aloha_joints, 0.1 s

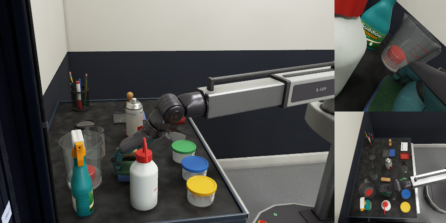R joints -14 88 262 -15 -55 27, 883 175 28, 0 0 -100, 99 -14 0, 82, tips 17 -1 122, 21 96 121, 4 95 123, -13 96 119, -28 93 103. Torso joints 580. Camera 935 990 565, -17 -91 -38, -98 18 3
[-0.237, 1.543, 0.262, -0.268, -0.951, 0.468, 0.88, 0.017, -0.001, 0.122, 0.021, 0.096, 0.121, 0.004, 0.095, 0.123, -0.013, 0.096, 0.119, -0.028, 0.093, 0.103, 0.580]

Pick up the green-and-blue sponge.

[-0.236, 1.592, 0.261, -0.259, -0.999, 0.452, 0.72, 0.017, 0.002, 0.122, 0.021, 0.093, 0.122, 0.004, 0.094, 0.123, -0.013, 0.095, 0.119, -0.028, 0.094, 0.103, 0.580]
